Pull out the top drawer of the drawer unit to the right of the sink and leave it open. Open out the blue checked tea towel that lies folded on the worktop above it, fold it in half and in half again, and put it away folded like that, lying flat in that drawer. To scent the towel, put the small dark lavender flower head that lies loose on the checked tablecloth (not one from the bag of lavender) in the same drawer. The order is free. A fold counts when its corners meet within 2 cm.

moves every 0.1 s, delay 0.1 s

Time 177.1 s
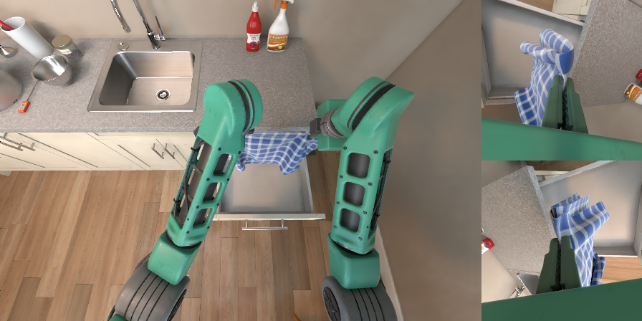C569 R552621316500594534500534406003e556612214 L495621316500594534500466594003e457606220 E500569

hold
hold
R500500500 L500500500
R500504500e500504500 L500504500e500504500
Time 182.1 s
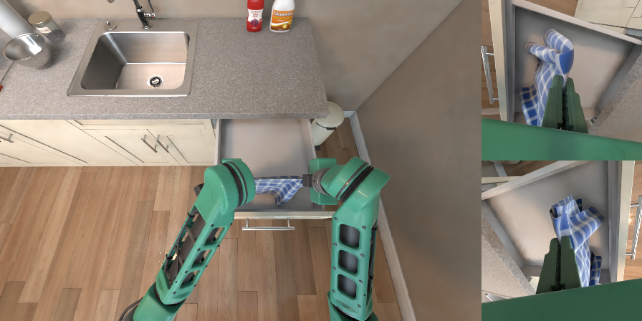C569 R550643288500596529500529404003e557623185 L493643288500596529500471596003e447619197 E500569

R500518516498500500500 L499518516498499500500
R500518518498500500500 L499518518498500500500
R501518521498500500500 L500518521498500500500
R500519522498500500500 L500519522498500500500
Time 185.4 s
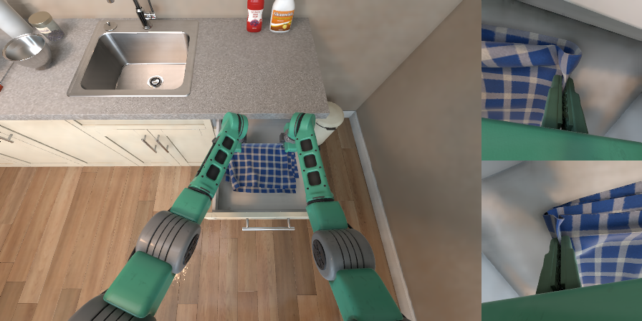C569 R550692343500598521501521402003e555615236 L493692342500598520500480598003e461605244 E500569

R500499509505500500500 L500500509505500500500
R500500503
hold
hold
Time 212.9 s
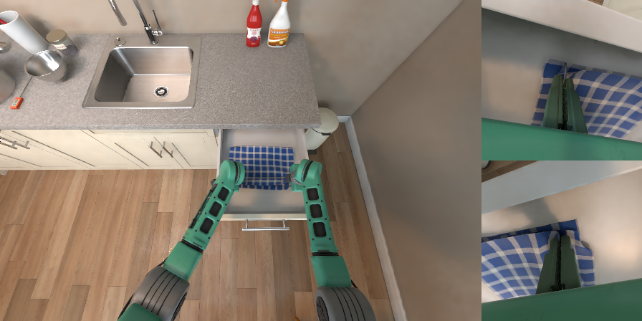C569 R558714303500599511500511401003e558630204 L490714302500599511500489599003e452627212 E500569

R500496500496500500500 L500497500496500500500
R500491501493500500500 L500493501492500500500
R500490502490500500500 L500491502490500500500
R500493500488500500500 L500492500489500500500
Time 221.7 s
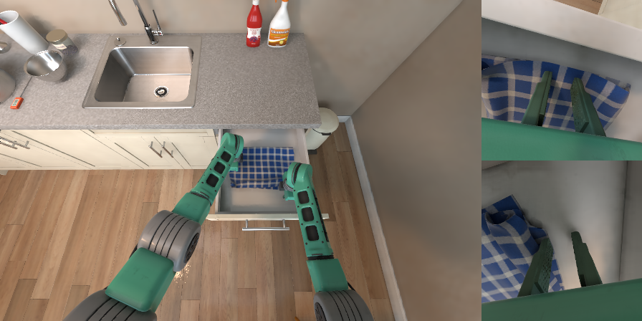C569 R550715288500600492500492400030e556629202 L489715323499600500500500600029e461607244 E500569

R505502498
R505502498
R504502498
hold
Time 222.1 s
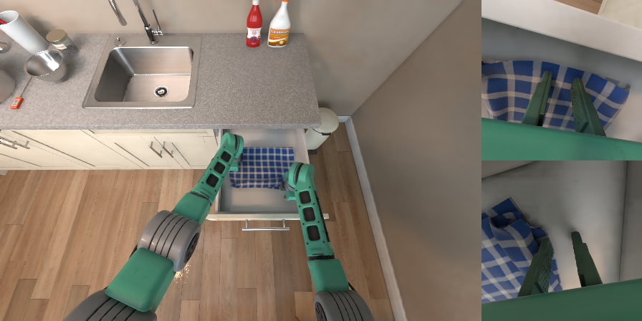C569 R552715288500600492500492400030e557629202 L489715323499600500500500600029e461607244 E500569

R502502498
hold
hold
hold
L500490499
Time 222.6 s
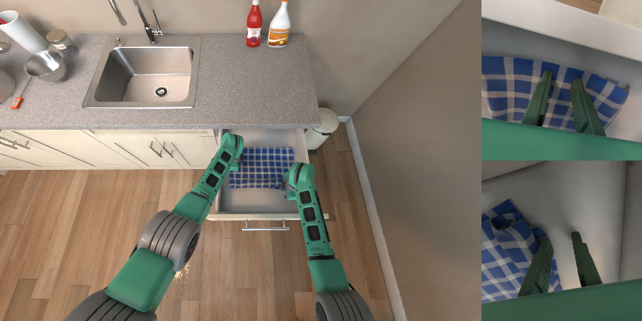C569 R552715288500600492500492400030e557629202 L489715323499600500500500600029e461607244 E500569

L500479498
L500473496
L501474493
L502480485
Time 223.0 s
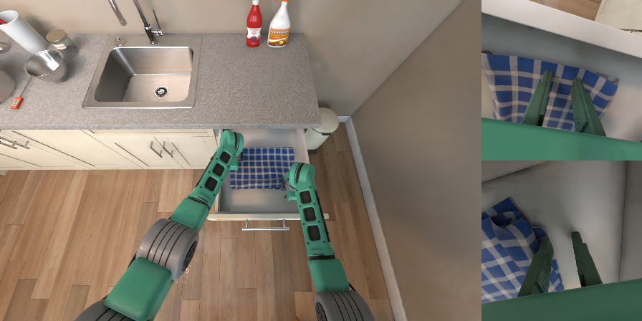C569 R552715288500600492500492400030e557629202 L489707322499600501500499600030e459612237 E500569

L503487475
L503495468
L503498467
L504500467
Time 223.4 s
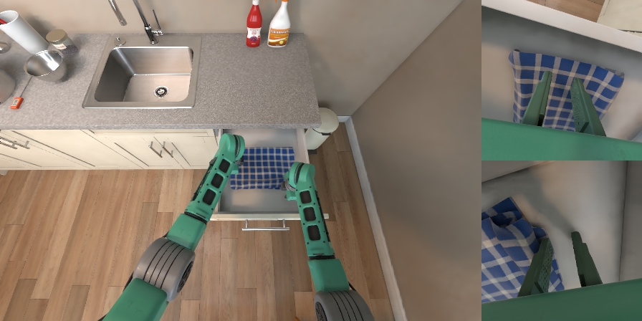C569 R552715288500600492500492400030e557629202 L490702312499600501500499600030e456619224 E500569

L503501469
L502501480
L501500492
hold
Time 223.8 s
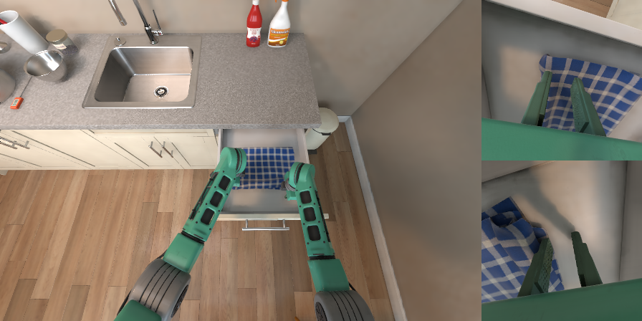C569 R552715288500600492500492400030e557629202 L491702302499600500500500600030e453622217 E500569

hold
hold
L495507504
L491514509
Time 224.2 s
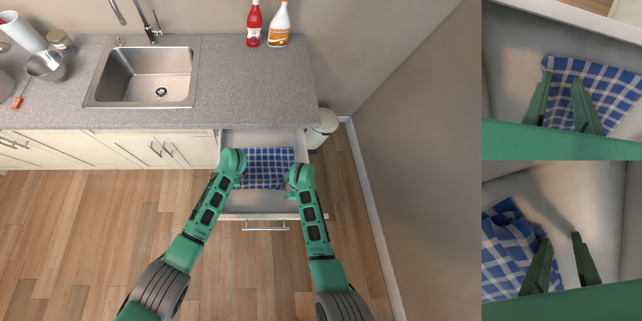C569 R552715288500600492500492400030e557629202 L491702302499600500500500600030e454622217 E500569

L489517511
L491516510
L493515507
L495514504
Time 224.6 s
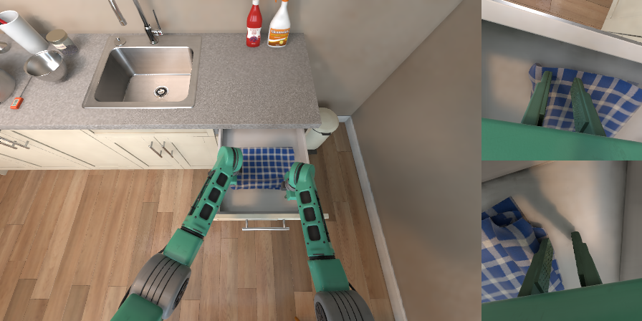C569 R552715288500600492500492400029e557629202 L487709306499600500500500600030e454622221 E500569

L497511503
L499510501
L500508500
L500509499
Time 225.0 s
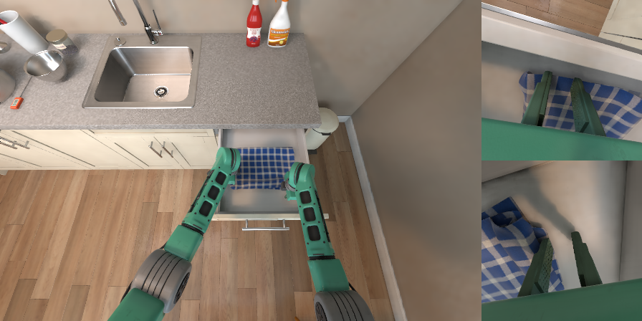C569 R552715288500600492500492400029e557629202 L486713307499600500500500600030e454621223 E500569

hold
hold
L500501500
hold
hold
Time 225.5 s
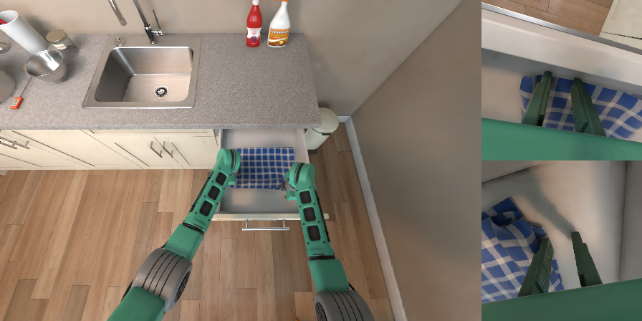C569 R552715288500600492500492400029e557629202 L486715307499600500500500600029e454621223 E500569

hold
L500502499
R502502499
R504502499
R505502498
R505502498
R504502498
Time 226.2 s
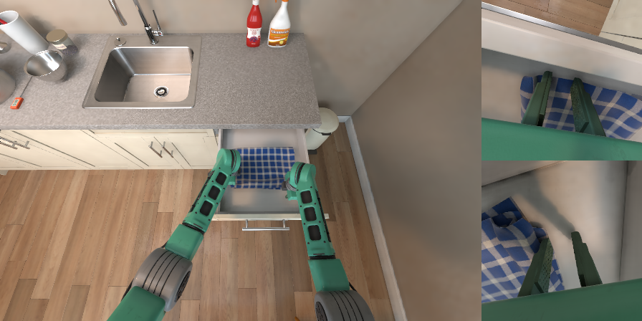C569 R553715288500600492500492400030e557629202 L486715307499600500500500600029e454622223 E500569

R505502498
R505502498
R505502498
hold
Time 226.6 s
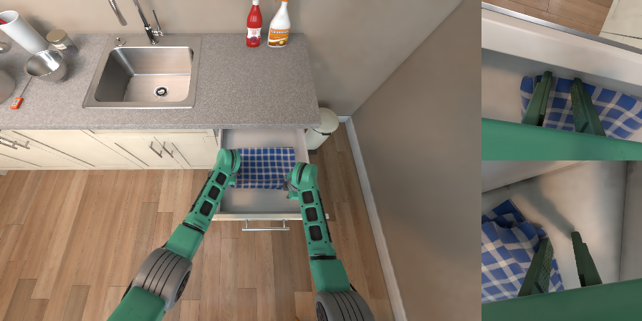C569 R555715288500600492500492400030e557629202 L487715307500600500500500600029e454622223 E500569

hold
hold
R500502498
R498502498
R496502498
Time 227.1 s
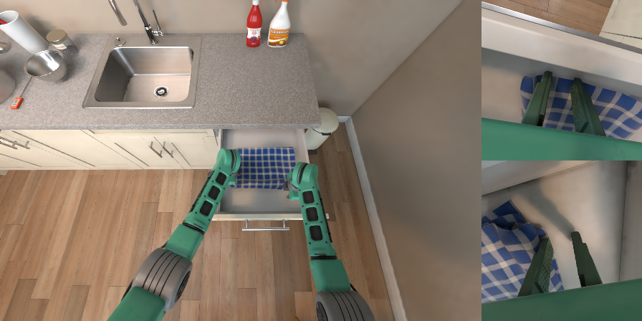C569 R555715288500600492500492400030e557629202 L487715307500600500500500600029e454622223 E500569

R494502498
R494502498
R494502499
R494502499
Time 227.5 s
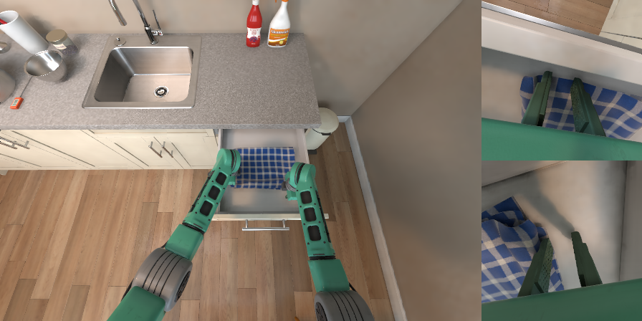C569 R552715288500600492500492400029e557629202 L487715307500600500500500600029e454622223 E500569

R494502498
R494502498
R494502498
R493502499
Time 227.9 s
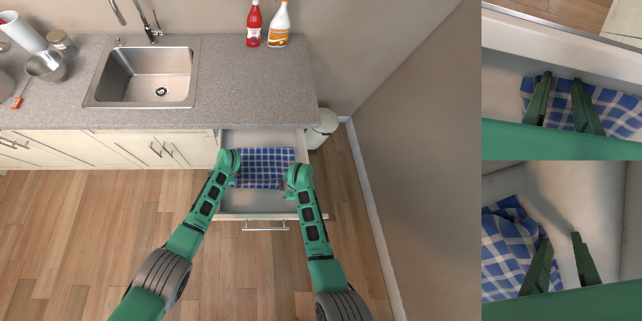C569 R550715288500600492500492400029e556629202 L487715307499600500500500600029e454622223 E500569

R494502498
hold
hold
hold
R499497497
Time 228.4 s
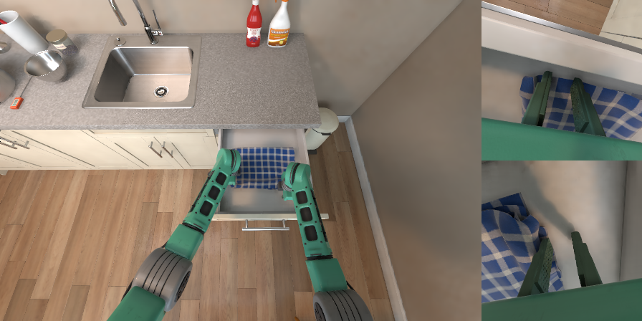C569 R549715288500600492500492400030e556629202 L487715307500600500500500600029e454622223 E500569

R499493496499500501537
R500488497
R501486498500500500500
R500484499
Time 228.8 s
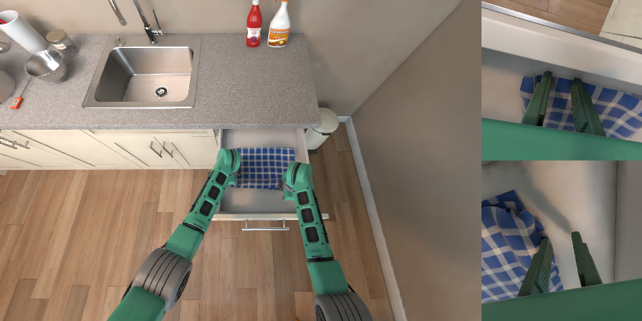C569 R549711287500600491500491400030e556629200 L487715307500600500500500600029e454622223 E500569

R500483500
R501484503501502500500
R503488507502505500500
R504493511502508499500
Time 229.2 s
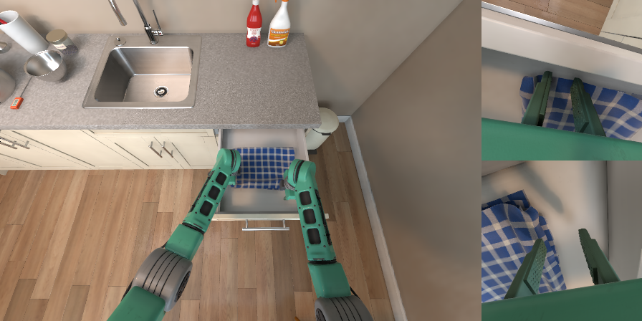C569 R549705288499600493497493400059e556628199 L487715307500600500500500600029e454621223 E500569

R505496515503510499500
R505499516504511499500
R505500515504512500500
R505499516505511499500
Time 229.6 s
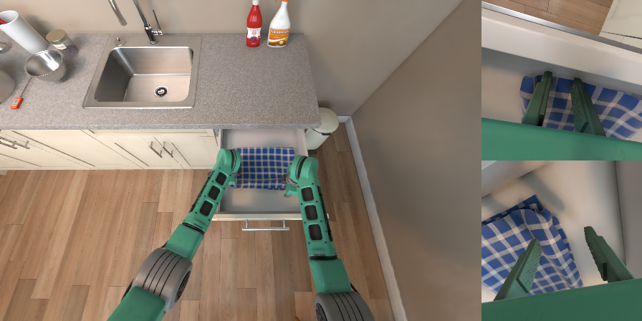C569 R551704294500600498482498402067e556628202 L486715307500600500500500600029e454622223 E500569

R506499517505511499500
R505502515504510499500
R505504513503509500500
R503508508502506500500
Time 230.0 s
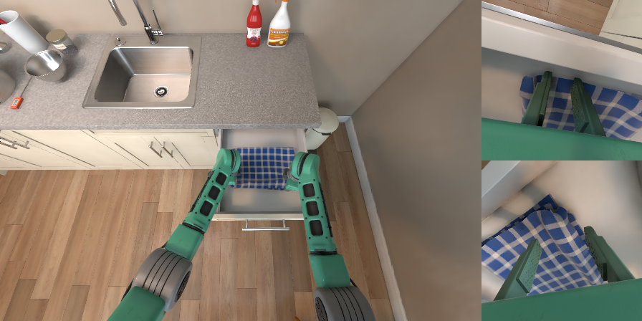C569 R553704301501600503468503405067e556628205 L486715307500600500500500600029e454622223 E500569

R502512503
R500513501
R499513500
R500512500
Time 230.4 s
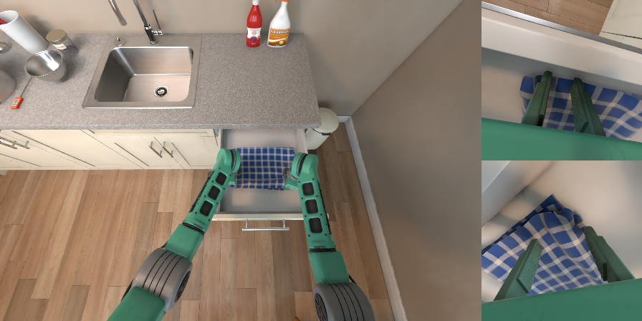C569 R554709302501600504466504406067e556629206 L487715307500600500500500600029e454622223 E500569

R500511501
R500509502
R500509501
hold
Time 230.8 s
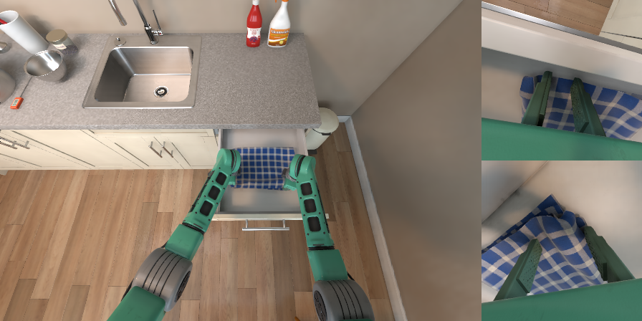C569 R553713302501600504466504406067e556629208 L487715307500600500500500600029e454622223 E500569

hold
R500503499
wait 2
R500502499500500500504
R500502500499500500509
R501501501
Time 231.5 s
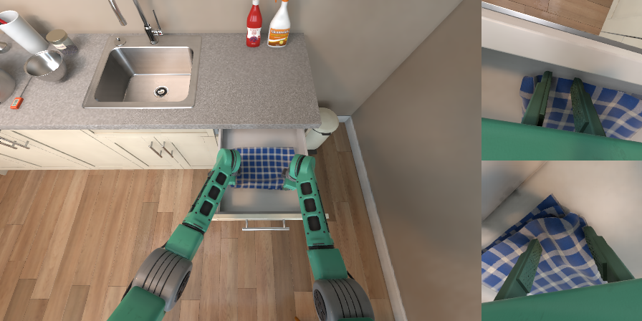C569 R553713303501600504466503406066e556629208 L487715307500600500500500600029e454622223 E500569

R501501501500500500514
R501501501
R501501501
hold
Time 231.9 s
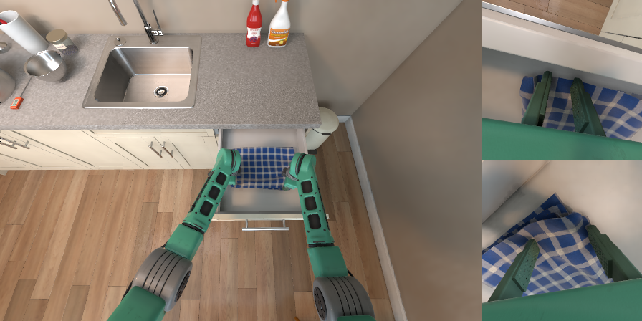C569 R554712304500600503466503406080e557628210 L487715307500600500500500600029e454622223 E500569

R501502500
hold
hold
hold
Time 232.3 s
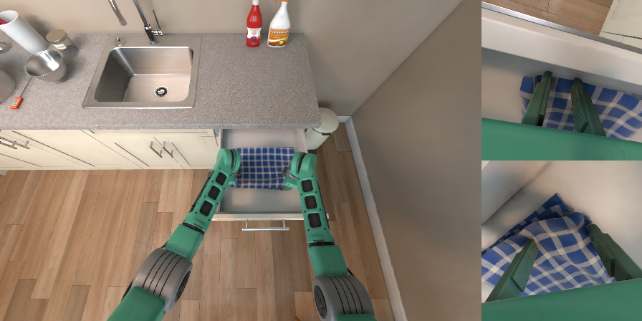C569 R554712304500600503466503406080e557628210 L487715307500600500500500600029e454622223 E500569

R500502500499500499505
R500502500499500500509
R501501501
R501501501500500500514
R501501502
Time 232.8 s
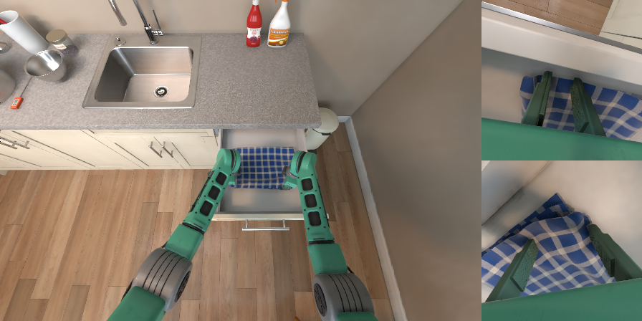C569 R554712304500600502466502406080e557628211 L487715307500600500500500600029e454622223 E500569

R501500502
R501500502
R501500502
hold
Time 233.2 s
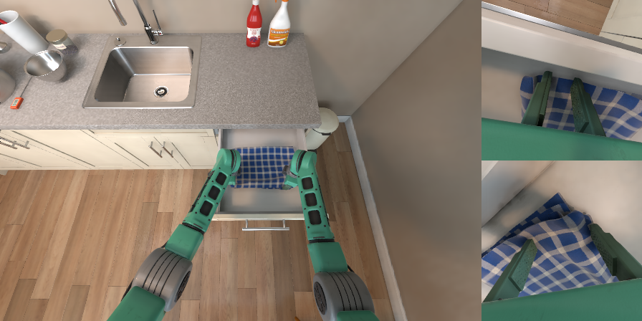C569 R555712306500600502466502406092e557628212 L487715307500600500500500600029e454622223 E500569

hold
R500498497500500500476
R500493496
R500489496
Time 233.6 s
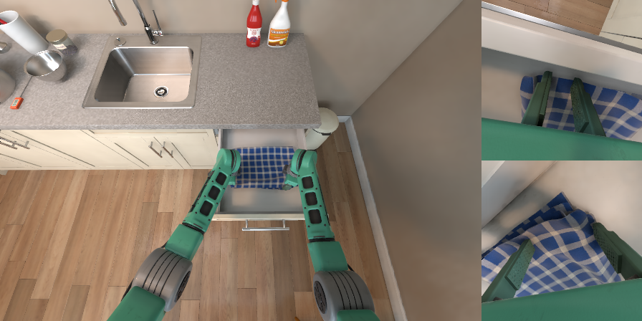C569 R555711305500600502466502406094e557628211 L487715307500600500500500600029e454622223 E500569

R500488497500499500500
R499492496500495500500
R499496496500490500500
R499500495500487500500
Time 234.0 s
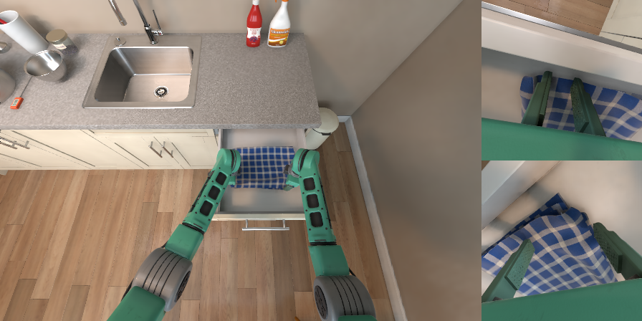C569 R555707304500600502470502405094e557628209 L487715307500600500500500600029e454622223 E500569

R499500496501486500500
R499502495501485500500
R499503495501486499500
R499505497501490499500
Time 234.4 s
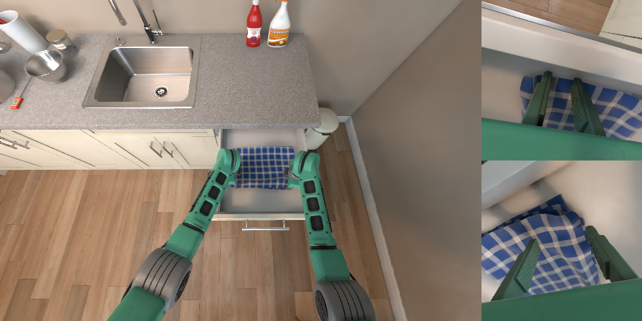C569 R554708302500600503490503401070e557628207 L487715307500600500500500600029e454621223 E500569

R499508499500495500500
R500511499
R500510501
R500507503
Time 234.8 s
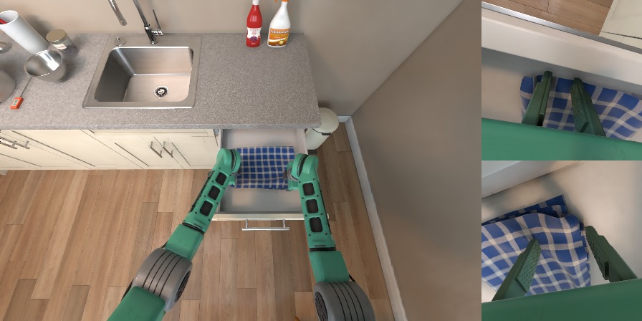C569 R554711302500600503497503400070e557629207 L487715307500600500500500600029e454622223 E500569

R500503505
R500503504
R500505502
hold
